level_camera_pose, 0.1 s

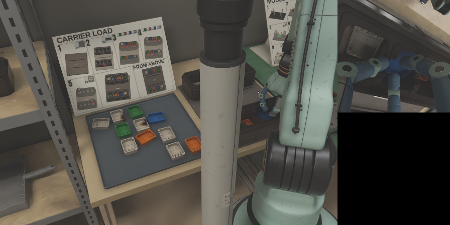R 342 676 760, -13 99 -5, -93 -14 -35, 19, tips 0 -16 146, 15 9 146, -15 9 146. Base. Camera 744, -2 67 75, 100 2 0
R585669440487599495407486465019t500500500i500500500m500500500 B500500500

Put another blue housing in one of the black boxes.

R586667440487599495407486465020t500498501
